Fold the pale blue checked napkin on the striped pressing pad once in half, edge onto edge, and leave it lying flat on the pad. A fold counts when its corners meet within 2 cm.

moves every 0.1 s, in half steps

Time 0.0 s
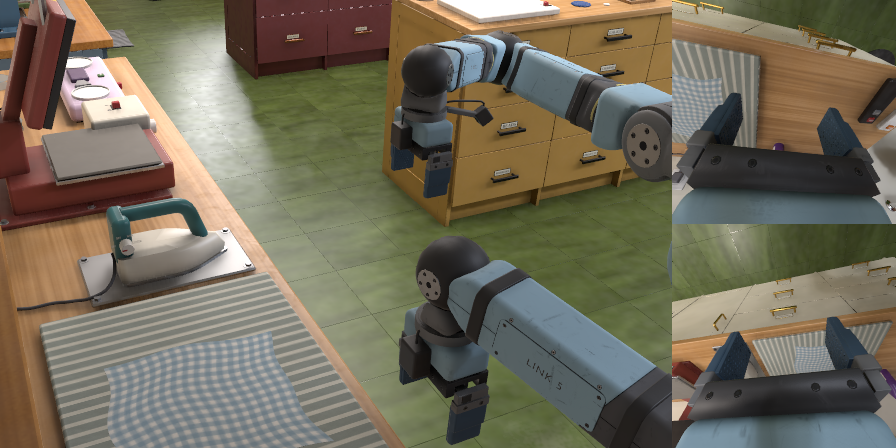C530 R536641532500600500543500410094e582617618 L533655418500600500543500410094e600621345

hold
hold
R499502496496502499500
R499504489490504497500
R498504480484506493500
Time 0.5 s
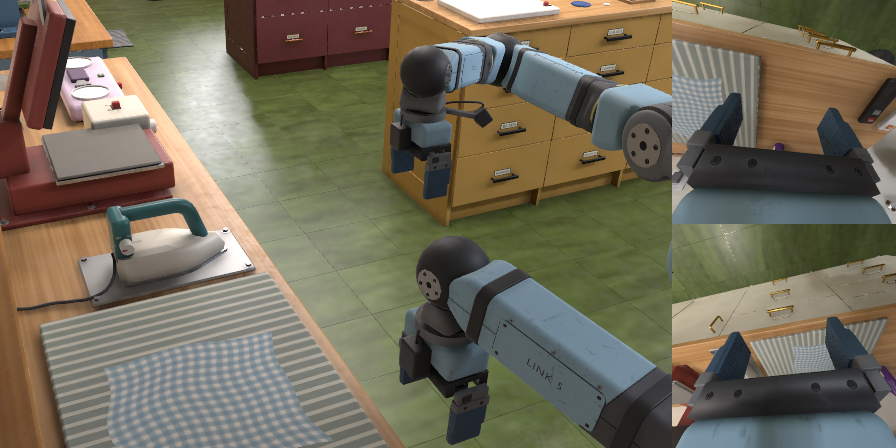C530 R536641530502600495541495409094e582618618 L533655418500600500543500410094e600621345

R497504472476508490500
R495504463470512488500
R493502456463516484500e497526497
R491496449458520480500e495534496
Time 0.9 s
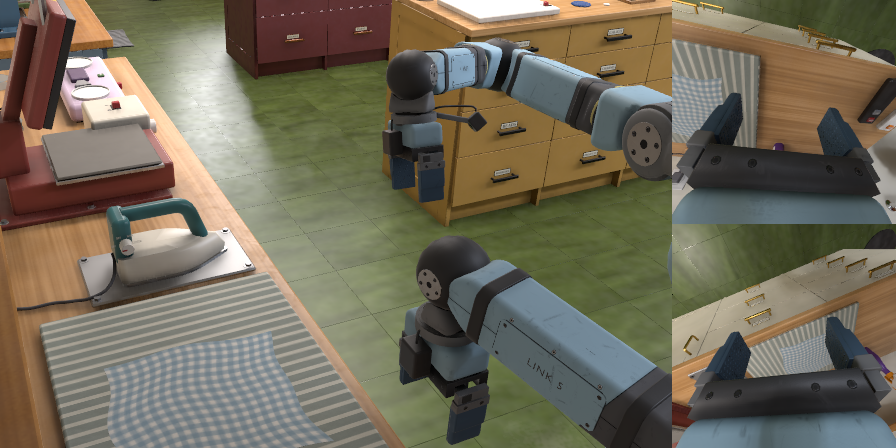C530 R535642521511595470529468410094e581620618 L533655418500600500543500410094e600621345

R488490441452522478500e494536494
R481482437447526474500
R473470434443530469500e490542491
R465460434441534462500e489538490
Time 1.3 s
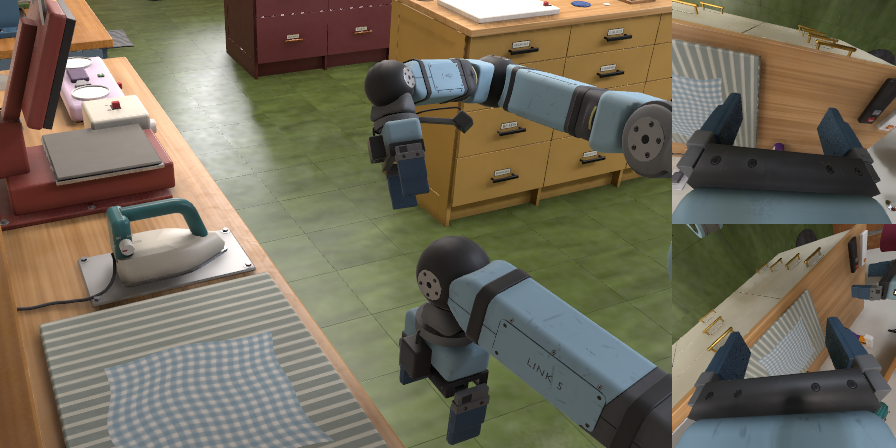C530 R530637508519572433500432427094e580628617 L533655418500600500543500410094e600621345

R452450436438538457500e485538487
R438442440434542451500e483542482
R423438447434544445500e480544479
R406438459434546438500e476540475
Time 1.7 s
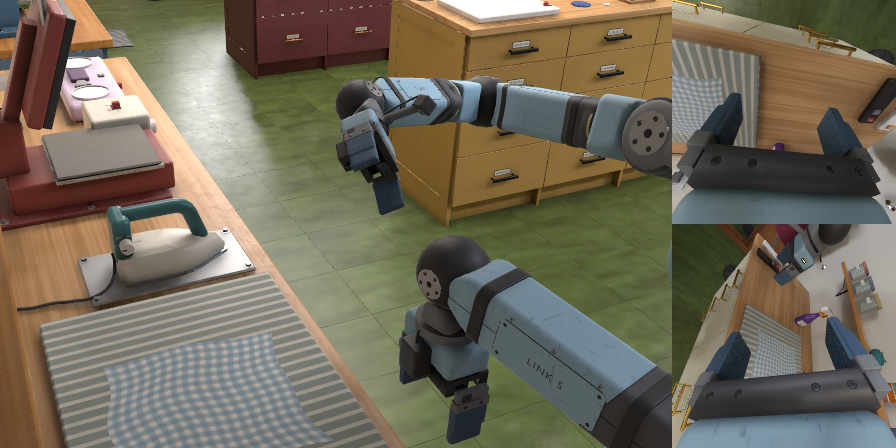C530 R516624495512525404452416473094e576637613 L533655419500600500543500410094e600621345

R390442470434548432500e476538475
R375454482436548425500e472538470
R362470491438548419500e469536467
R353490498441546416500e464534461
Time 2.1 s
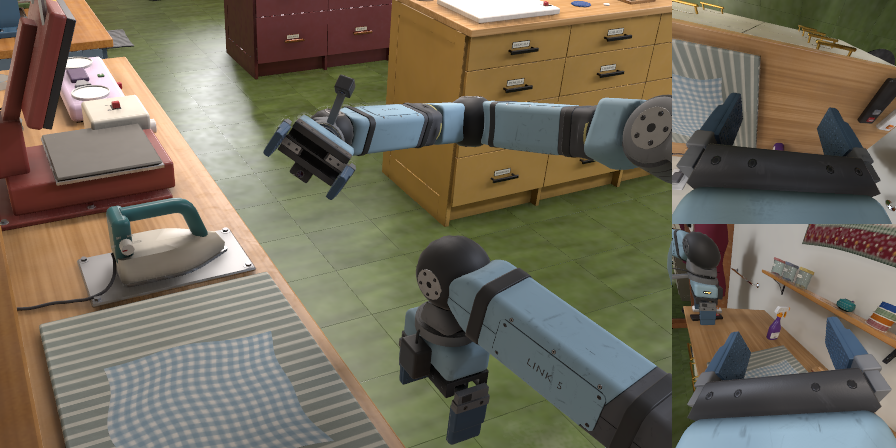C530 R492616492482484403416450523094e569645606 L533655419500600500543500410094e600621345

R351516504445546411500e460530455
R354544503448544407500e459526453
R363568500453542405500
R375592495460540403500
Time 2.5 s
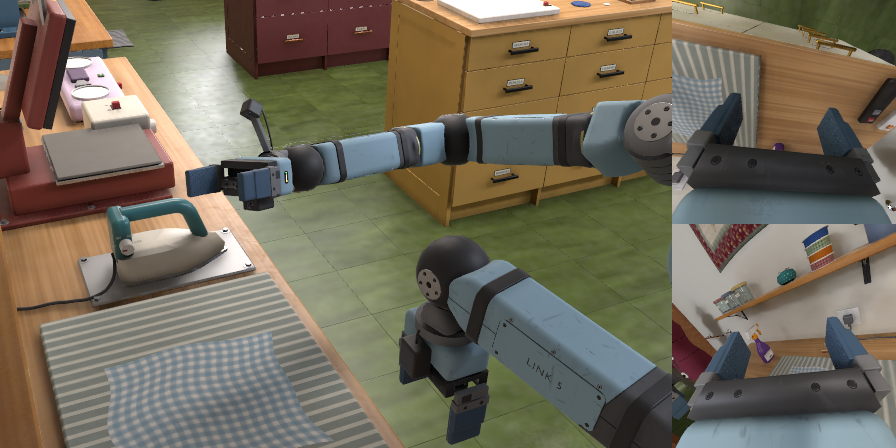C530 R457626492434482427426535558094e560650596 L533655419500600500543500410094e600621345

R394610489466540405500e455510445
R418622482470538404500e455508443
R443628475477536404500e455500443
R465626472484536408500e457492444
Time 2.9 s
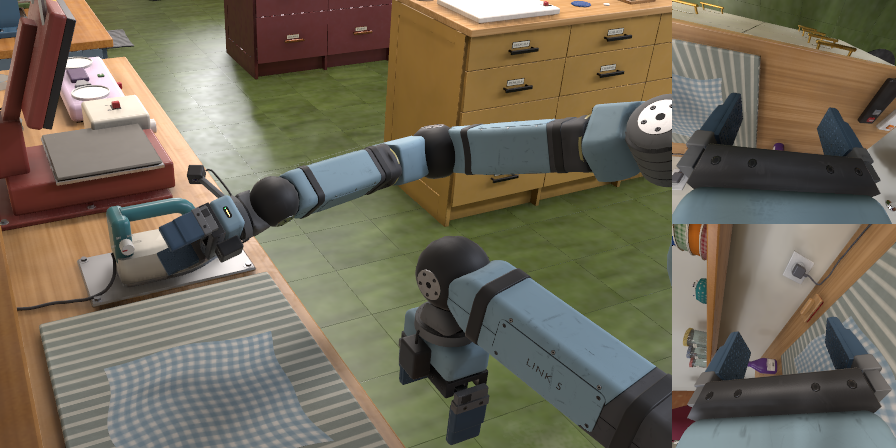C530 R441653487418524448487581558094e550651584 L533655419500600500543500410094e600621345

R485620474492534413500e459484447
R501606485501532420500e461476452
R511590497507530427500e466470457
R519572506513526435500e469468460
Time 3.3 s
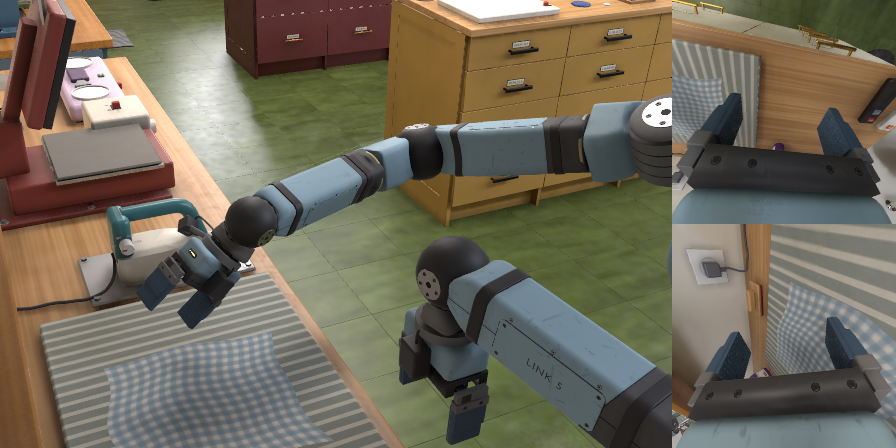C530 R441675485435569467547570554094e542647573 L533655418500600500543500410094e600621345

R525556512515524440500e472466463
R532542512516522444500e475466467
R533526515515518448500e478466470
R534516513515516454500e480470470
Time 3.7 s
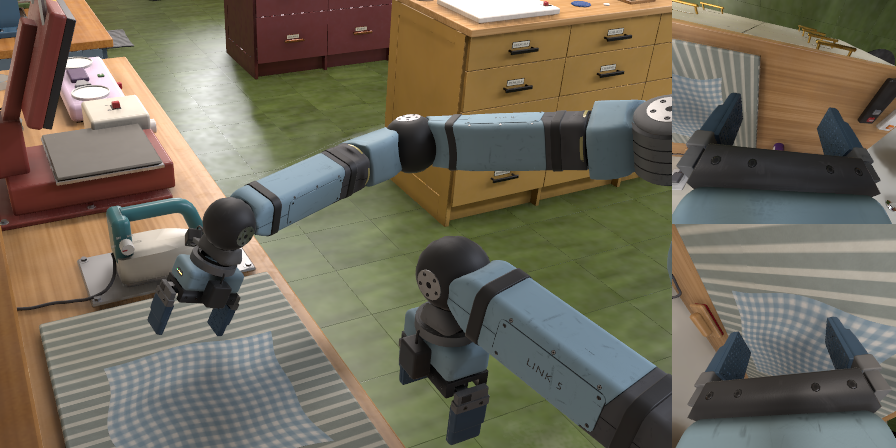C530 R448683488465593484577537551094e536640566 L533655418500600500543500410094e600621345

R534506513514514458500e481468473
R532500512514512464500e486470479
R525494512512510470500e489474482
R522492511509508473500e492480485
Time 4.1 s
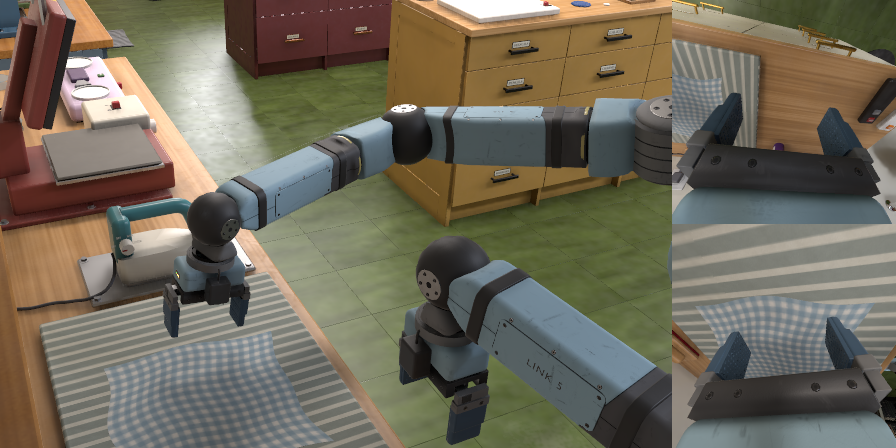C530 R454683491489599496588511546094e533633561 L533655418500600500543500410094e600621345

R518490508507506479500e494486487
R515492505507506485500e495488490
R510494503505504491500e494488492
R506496502502502494500
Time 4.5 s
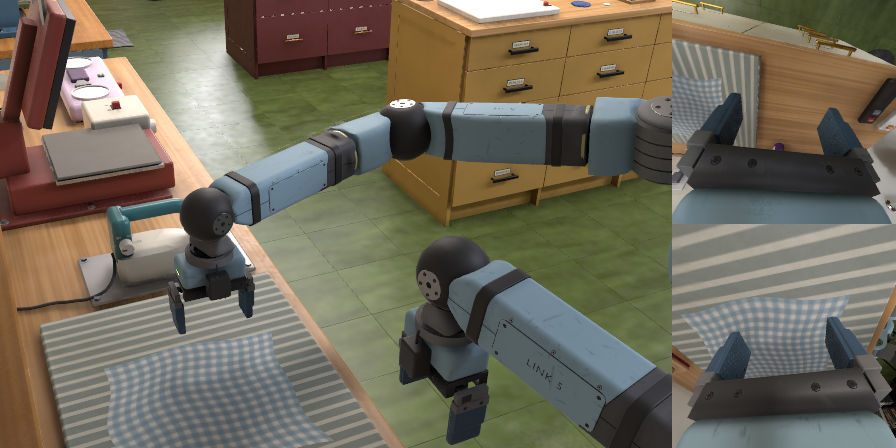C530 R457682492499600500590501543094e532630559 L533655418500600500543500410094e600621345

hold
hold
R499524491
R500550481
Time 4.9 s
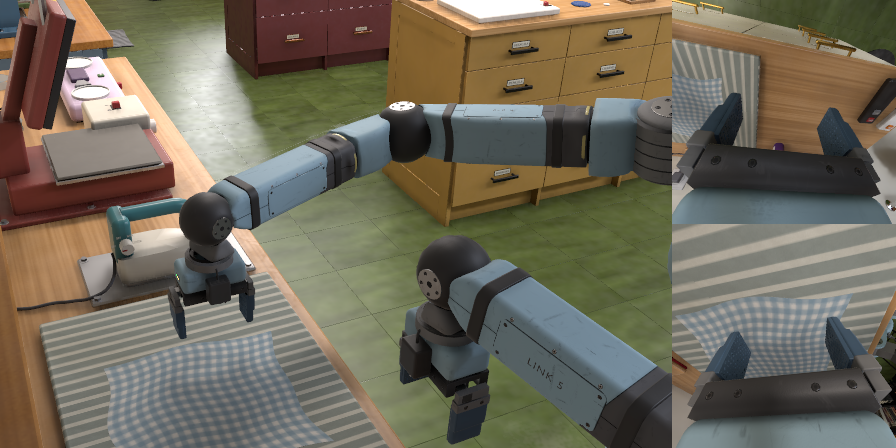C530 R457685490500600500590500543094e532631558 L533655418500600500543500410094e600621345

R502564482
R502562488
R500546494
R501526498
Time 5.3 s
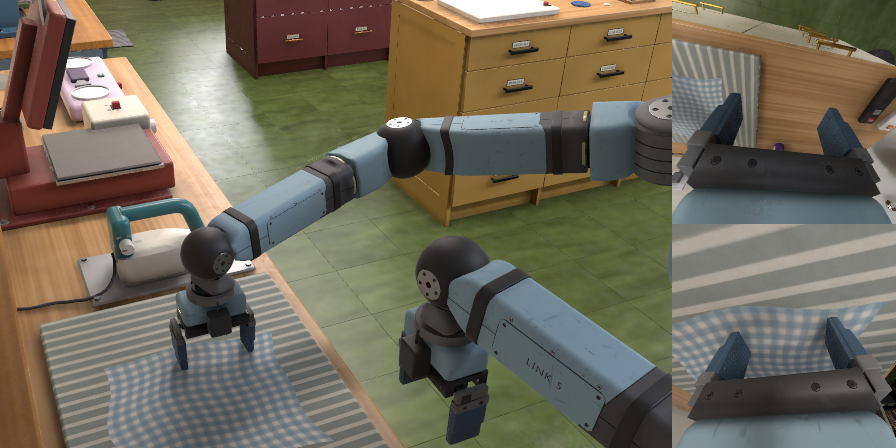C530 R458696488500600500590500543094e532637554 L533655419500600500543500410094e600621345

R501512498
hold
R500506500
hold
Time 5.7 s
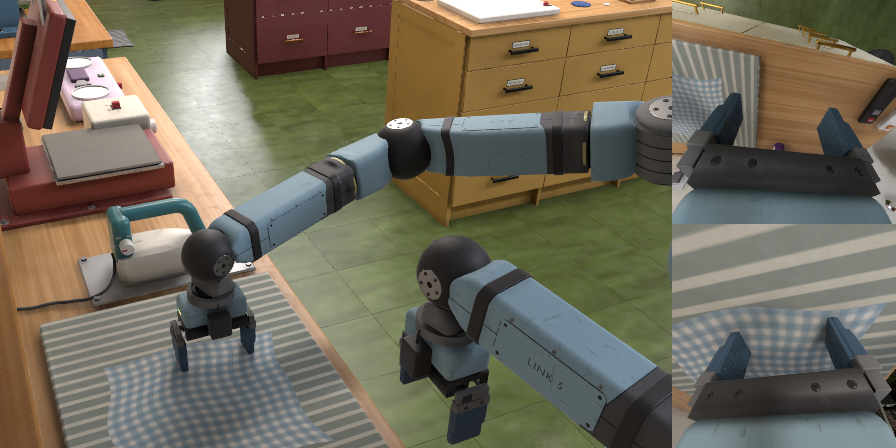C530 R458697488500600500590500543094e532637554 L533655418500600500543500410094e600621345

hold
R511506497
R523506493
R537506489500502500500
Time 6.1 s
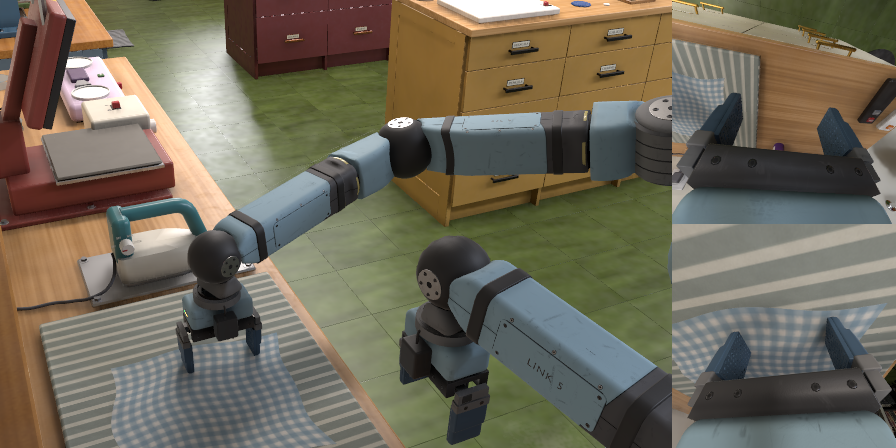C530 R460697487500600500590500543094e532637556 L533655418500600500543500410094e600621345

R546506488500504500500e508496526
R553506486500504500500
R553506486
R553506486500502500500
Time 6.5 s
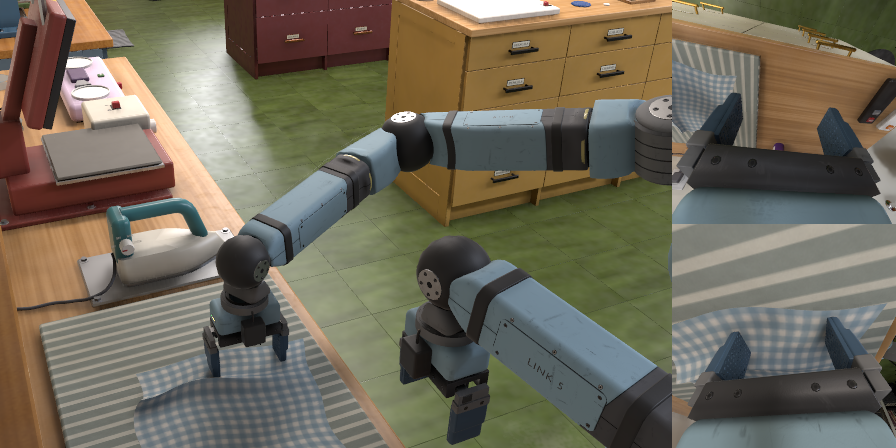C530 R472697484500600500592500540094e534637561 L533655418500600500543500410094e600621345

R551506485500504500500
R542506488
R532506493
R518506495
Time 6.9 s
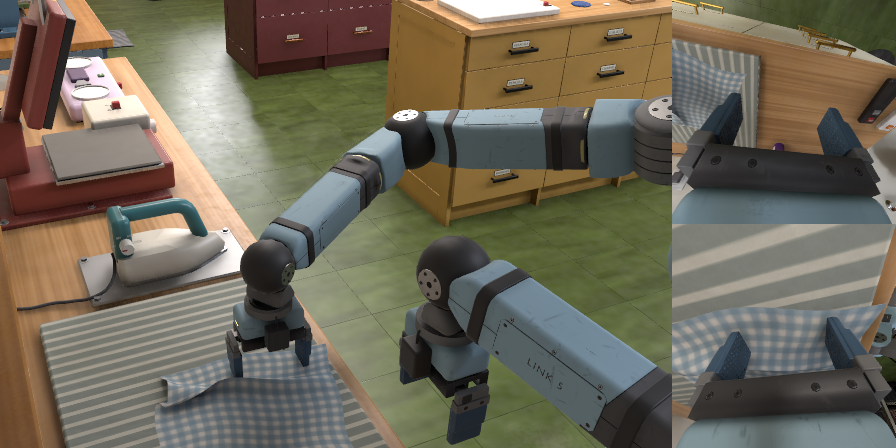C530 R480697482500600500592500539094e535637564 L533655418500600500543500410094e600621345

hold
hold
hold
hold
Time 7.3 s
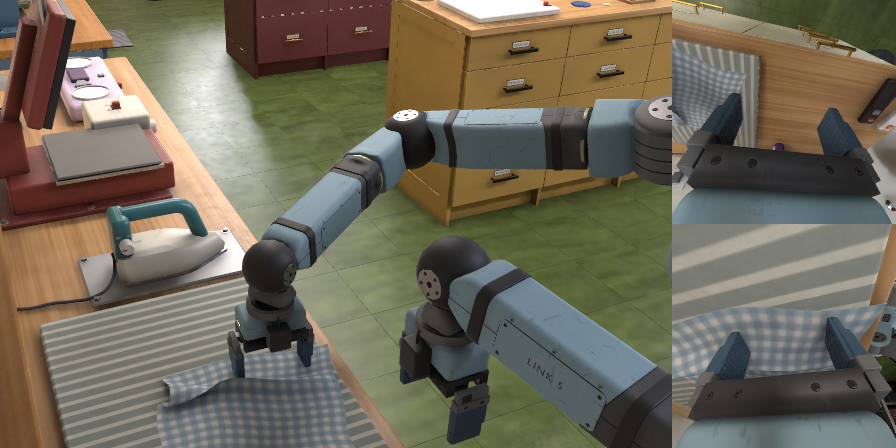C530 R480697482500600500592500539094e535637564 L533655419500600500543500410094e600621345

R497506510
R492506518
R486506531
R480506542
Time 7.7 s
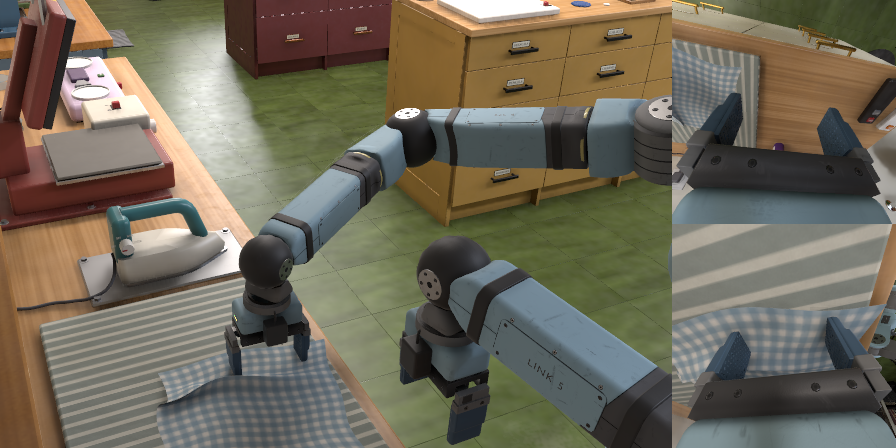C530 R478697486500600500592500539094e536637566 L533655418500600500543500410094e600621345

R479506546
R480506542e506492519
R484506537
R489506528
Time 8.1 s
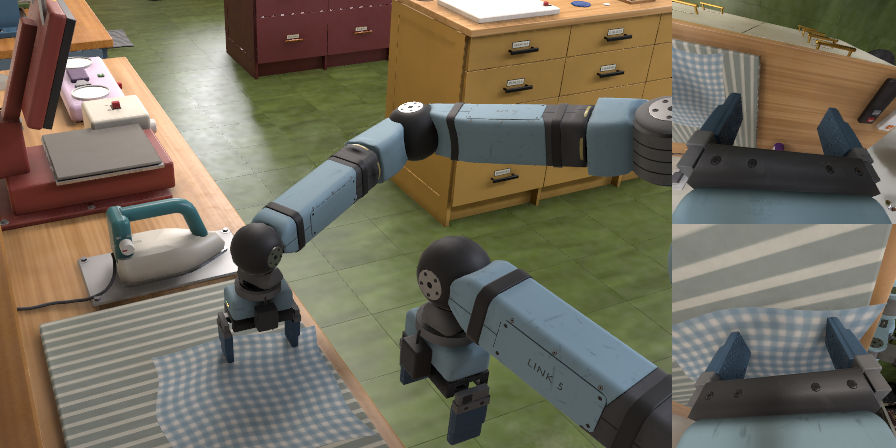C530 R474697494500600500592500539094e537636570 L533655418500600500543500410094e600621345

R493506515
R496506507
hold
hold
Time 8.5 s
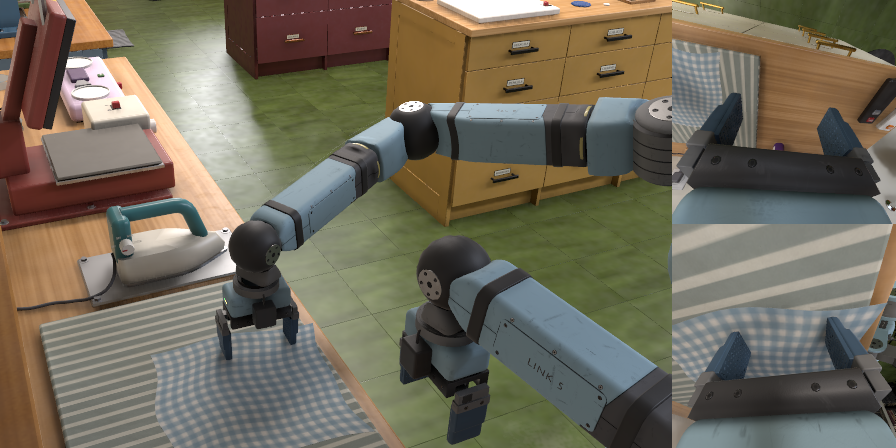C530 R474697495500600500592500539094e538636571 L533655418500600500543500410094e600621345

R504492506497500510500
R510480508492500518490
R517470512487500527460
R524468516486498531460
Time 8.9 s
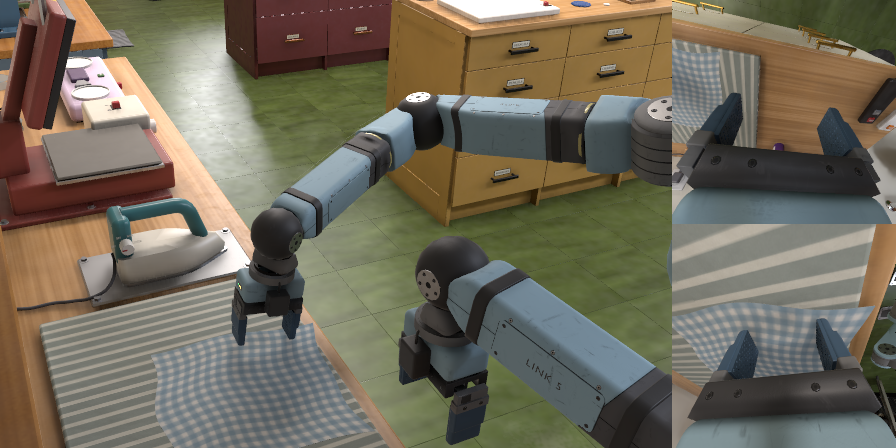C530 R477692497484599493591517538062e541634578 L533655418500600500543500410094e600621345

R532472519485498533460
R533478521484500535466
R538482525484500535500
R542486526485498533500
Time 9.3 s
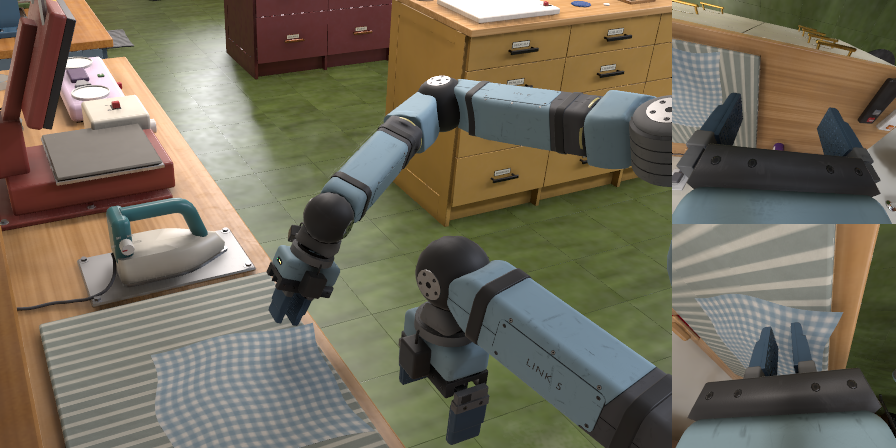C530 R484687502459590482582544535020e552632594 L533655419500600500543500410094e600621345

R544490527485498533500
R544496527485498533500
R542502526485498533500
R538506525485498533500
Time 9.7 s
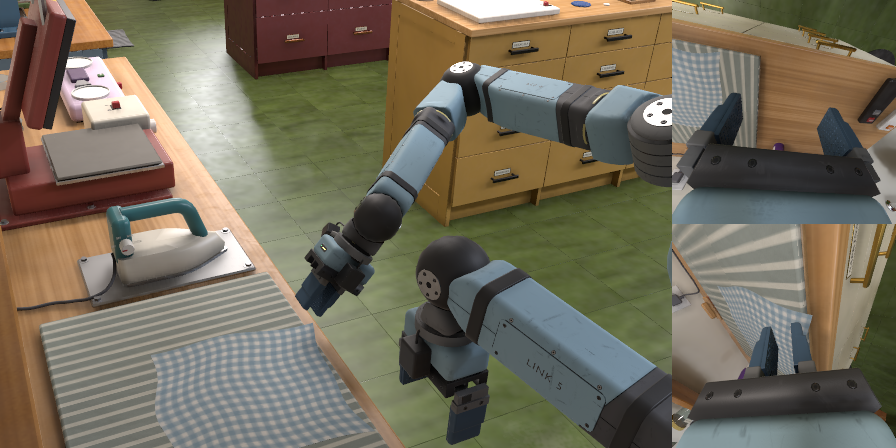C530 R494686508439574472567567530020e565629606 L533655418500600500543500410094e600621345

R535510522485498533500
R530516518484498535500
R522522516486498536500
R515526511487500534500
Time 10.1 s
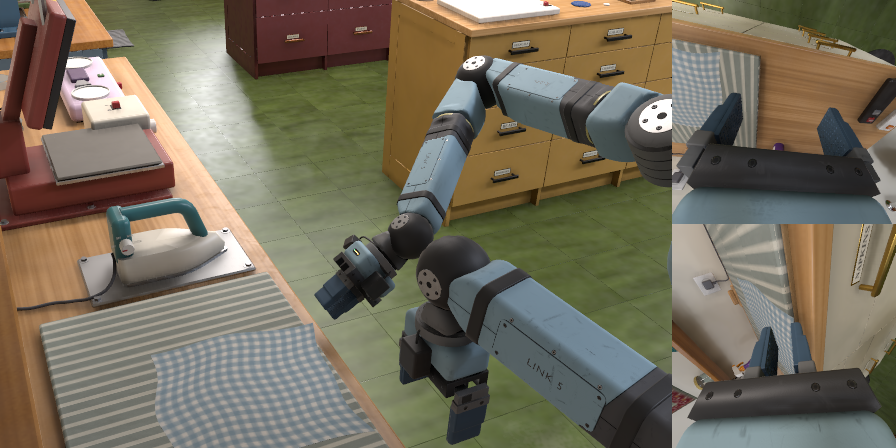C530 R500690512423552464547585522020e573628613 L533655418500600500543500410094e600621345

R507532504488498523500
R500532500493498515500
R498520499497500510500
hold
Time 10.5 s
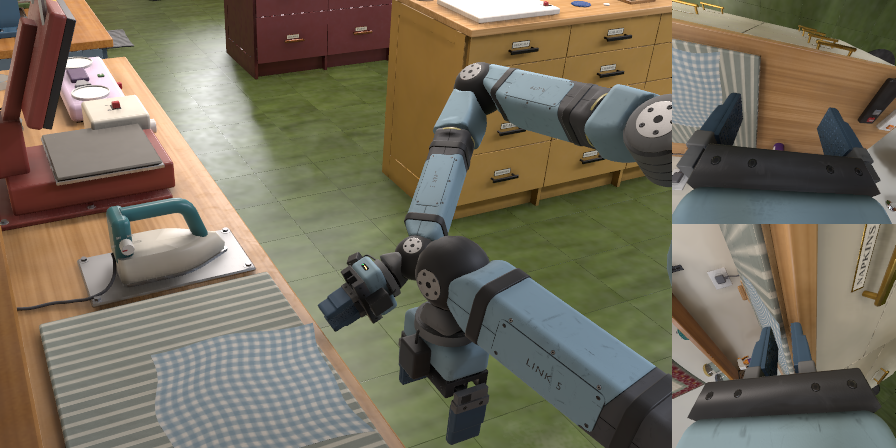C530 R501696512418542461538591518020e573631612 L533655419500600500543500410094e600621345

R500500500500500500500
hold
R496500499
R487502496
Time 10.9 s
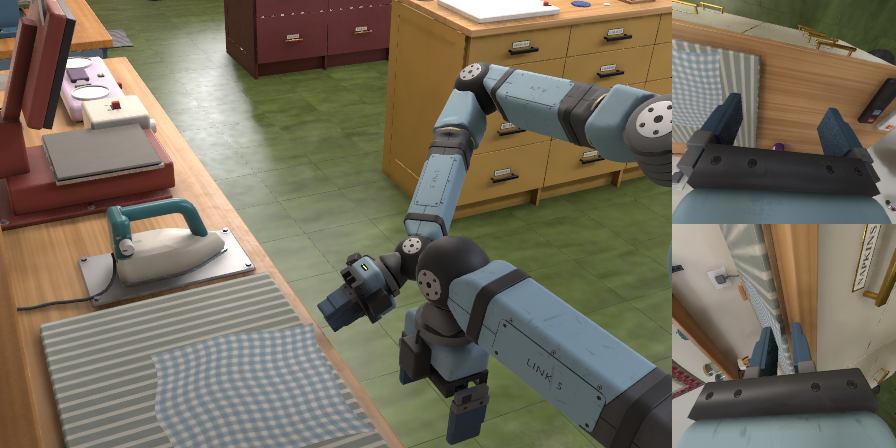C530 R500696512418542461538591518020e573631612 L533655418500600500543500410094e600621345

R476502490
R473502487e480504485
R475500488e482504486
R480498491
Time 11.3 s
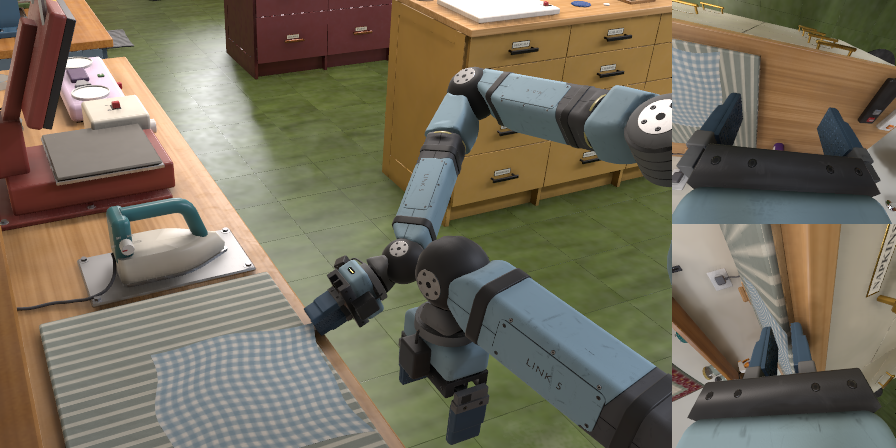C530 R494696509418542461538591518020e570632610 L533655418500600500543500410094e600621345

R485500493
R489500494
R492500498500500500492
R496496499
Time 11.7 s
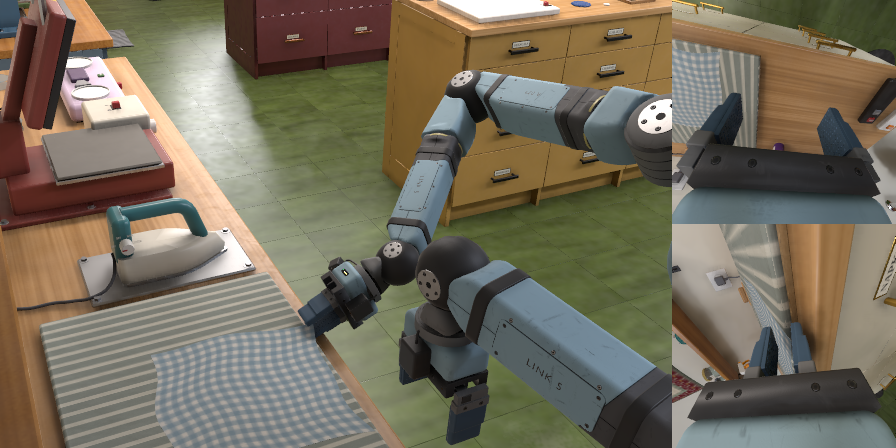C530 R492696508418542461538591518020e568633608 L533655418500600500543500410094e600621345

R500494500
hold
hold
R500500500500500500488
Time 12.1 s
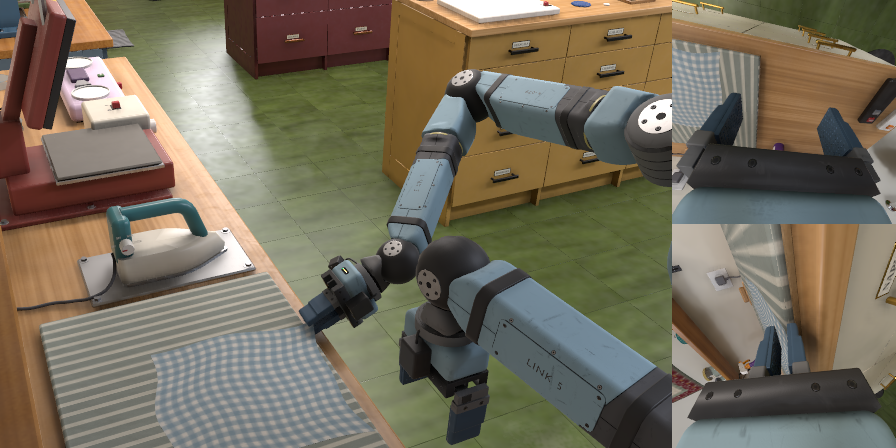C530 R492695508418542461538591518002e568633609 L533655418500600500543500410094e600621345

hold
hold
R496494499504502493500
R493488496507504484500
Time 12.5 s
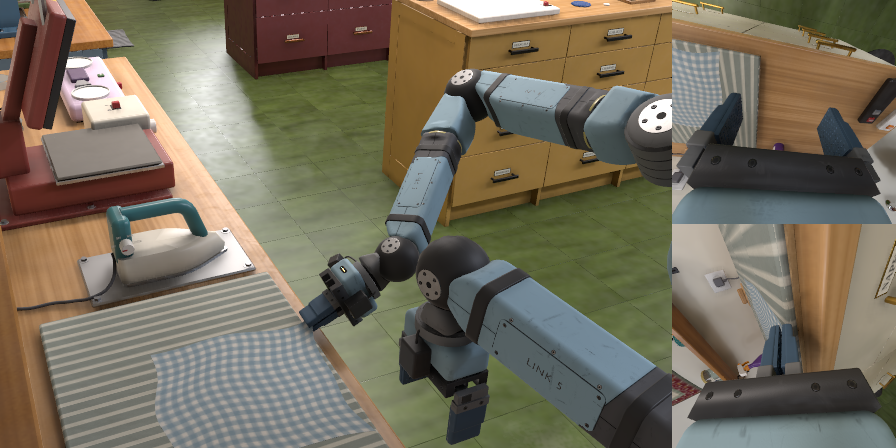C530 R492694508419546463542589520001e568633608 L533655419500600500543500410094e600621345

R488478492510504476500
R480472489514504471500
R471468484515504467500
R466466481513504466500
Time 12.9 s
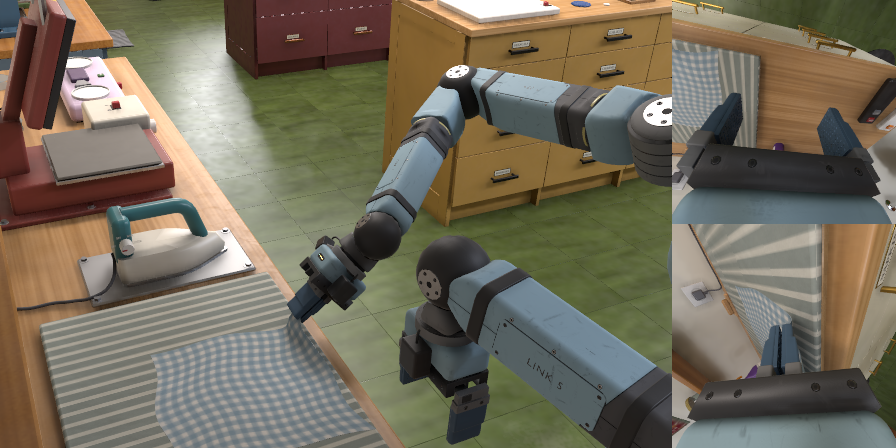C530 R487688505431566471561575526001e564630605 L533655419500600500543500410094e600621345

R464468482512504468500
R464470482512504468500
R466474483513504466500
R470480484513504466500
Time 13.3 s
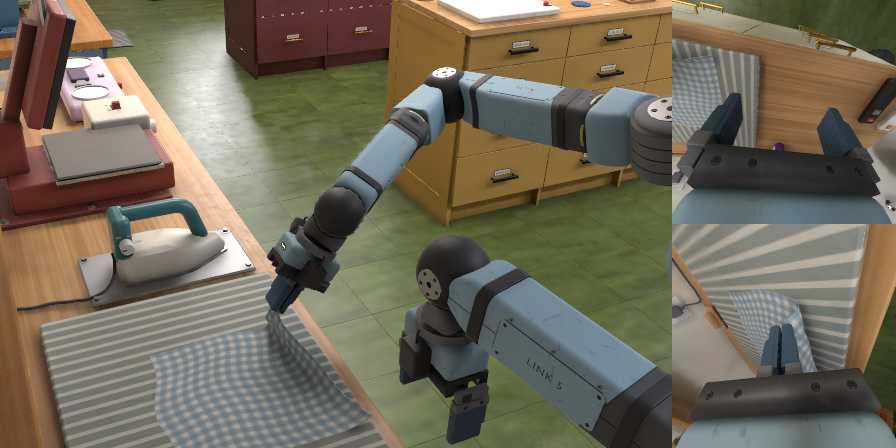C530 R480682502446581478576558530001e555629597 L533655419500600500543500410094e600621345

R471484486513504466500
R470486488512506468500
R471488486512506468500e459492447
R471492486512504468500e458490442
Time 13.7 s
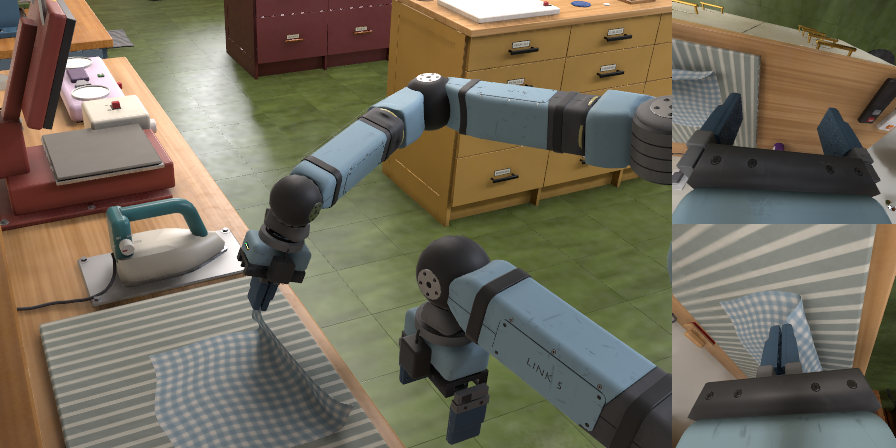C530 R472679498470595490589532532001e545628586 L533655419500600500543500410094e600621345

R468494488511504468500
R470496488511504468500
R470496488511504468500
R468496488511504468500
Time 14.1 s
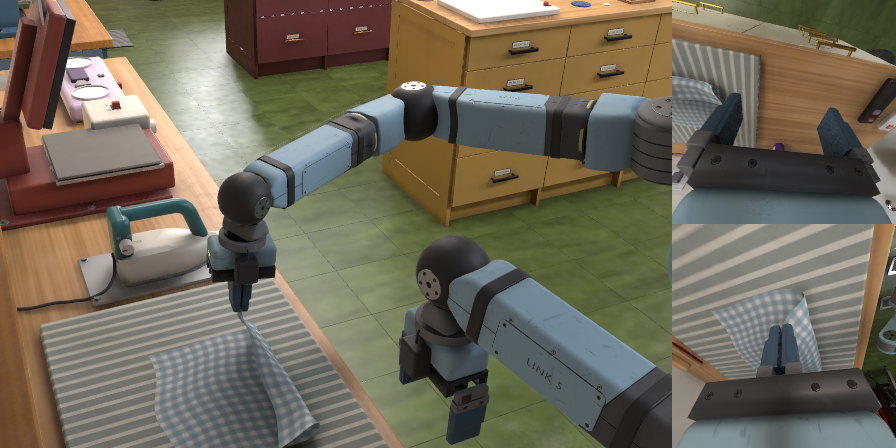C530 R467678496491600497595509531001e537627572 L533655419500600500543500410094e600621345

R457498484508506475500
R443498481505508485500
R442500483504508493500
R450502486503508499500
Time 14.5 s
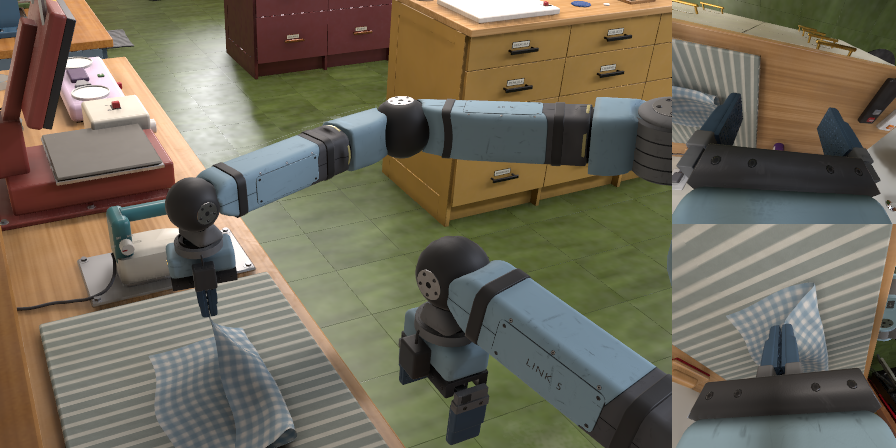C530 R454678492506600502596494526001e530627555 L533655418500600500543500410094e600621345

R471502491
R490502497
hold
hold
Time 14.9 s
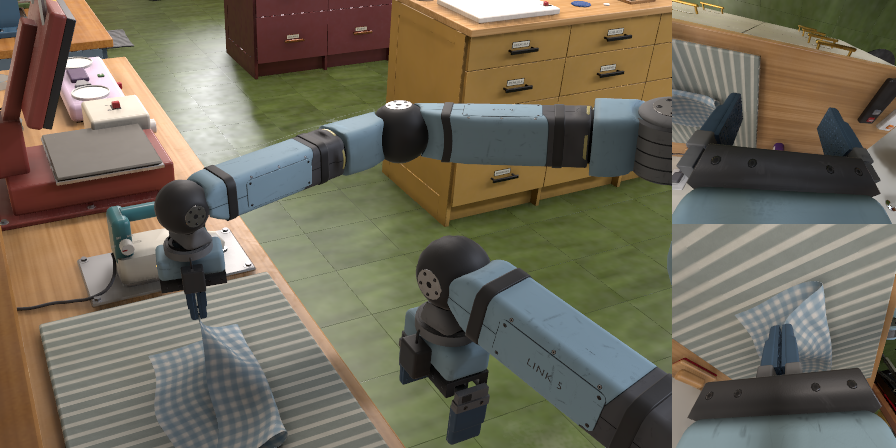C530 R452678491505600501597495524001e529628551 L533655419500600500543500410094e600621345

hold
R482506496500502500500
R465514493500506500500e490498455
R458530488500506500500
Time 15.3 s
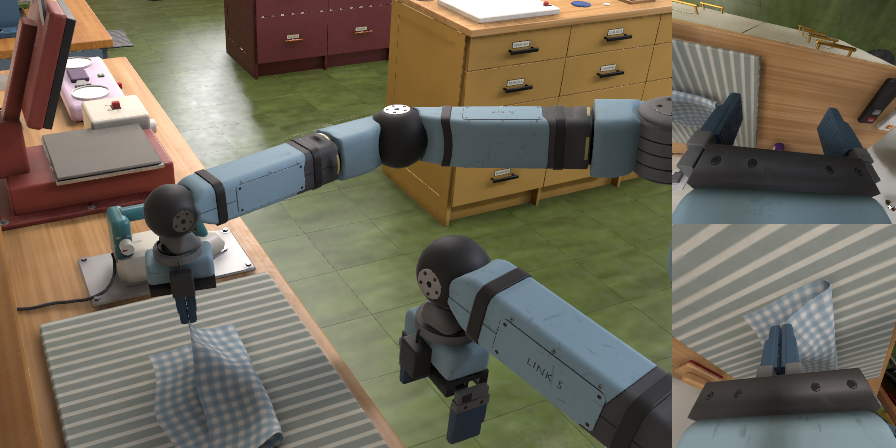C530 R448679490506600501597494522001e528628546 L533655419500600500543500410094e600621345

R458542488500506500500
R463552492500506500500
R470554494
R480546496501502503500
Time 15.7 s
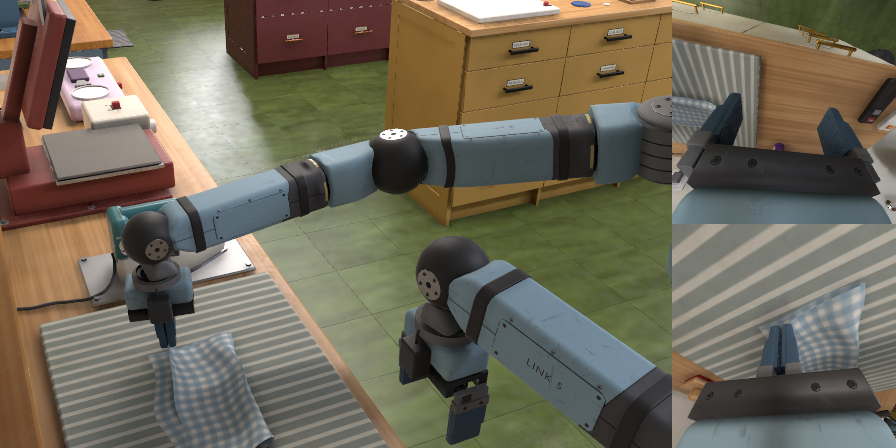C530 R440691488506600501598494519001e527632531 L533655418500600500543500410094e600621345

R486532498501502503500
R492514498
R498506499
hold
